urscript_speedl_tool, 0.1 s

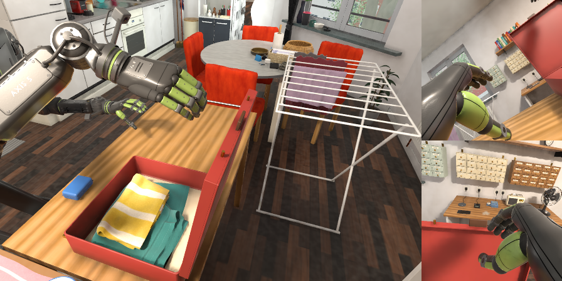R -35 240 460, 57 77 28, 75 -36 -55, 42, tips 15 18 124, 21 75 125, 4 75 125, -12 75 122, -28 77 109. L -297 573 929, 81 48 -35, -44 88 19, 91, tips 15 6 124, 21 -100 126, 4 -99 126, -12 -100 122, -28 -99 105. Base. Camera 724, 2 59 81, 100 -3 0

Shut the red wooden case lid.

speedl(in_tool([0.009, 0.045, 0.012, 0.09, 0.05, 0.08]), a=5) # right
rq_move(143) # right
set_thumb([0.000, 0.000, 0.000]) # right
set_index([0.000, 0.000, 0.000]) # right
set_middle([0.000, 0.000, 0.000]) # right
set_ring([0.000, 0.000, 0.000]) # right
set_little([0.000, 0.000, 0.000]) # right
speedl(in_tool([0.000, 0.000, 0.000, 0.00, 0.00, 0.00]), a=5) # left
rq_move(15) # left
set_thumb([0.000, 0.000, 0.000]) # left
set_index([0.000, 0.000, 0.000]) # left
set_middle([0.000, 0.000, 0.000]) # left
set_ring([0.000, 0.000, 0.000]) # left
set_little([0.000, 0.000, 0.000]) # left
set_base([0.000, 0.000, 0.00])
